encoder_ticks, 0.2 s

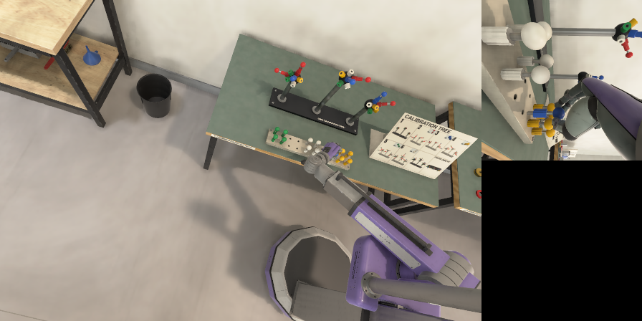R joints -55 69 125 -73 -87 57, 526 328 819, 23 -79 -57, 96 8 28, 17, tips 14 31 122, 24 62 123, 7 62 123, -8 29 64, -17 31 56. Torso joints 629. Base. Camera -174 861 1960, 38 -7 -92, 31 -93 20
1417,2836,125,1215,1061,2699,17,14,31,122,24,62,123,7,62,123,-8,29,64,-17,31,56,629,0,0,2048

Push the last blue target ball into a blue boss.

1417,2863,117,1215,1053,2673,2,18,61,108,22,47,118,6,46,115,-8,28,64,-16,31,57,629,0,0,2048
